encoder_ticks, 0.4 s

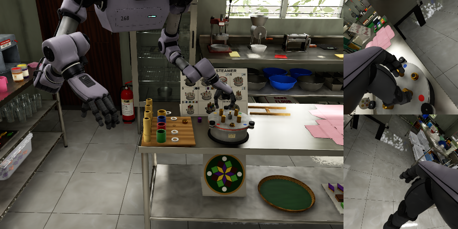R joints 11 30 122 48 -92 -12, 481 -310 413, 0 0 -100, 82 57 0, 96, tips 15 -12 123, 26 105 124, 5 106 125, -16 106 122, -40 102 103. L joints -41 7 121 -31 -65 74, 210 380 205, 0 1 -100, -52 -85 0, 44, tips 16 -17 124, 23 -76 125, 5 -76 125, -11 -40 66, -27 -38 59. Torso joints 706. Base. Camera 1295 -505 806, -79 43 -43, 48 88 0
2178,2392,3438,2593,1000,1916,96,15,-12,123,26,105,124,5,106,125,-16,106,122,-40,102,103,1577,2125,3419,1693,1311,2888,44,16,-17,124,23,-76,125,5,-76,125,-11,-40,66,-27,-38,59,706,0,0,2048

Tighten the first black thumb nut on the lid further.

2179,2392,3438,2593,1000,1916,96,15,-12,123,26,105,124,5,106,125,-16,106,122,-40,102,103,1680,2200,3328,1747,1185,3053,44,16,-17,124,23,-77,126,5,-77,125,-11,-40,65,-27,-38,59,706,0,0,2048
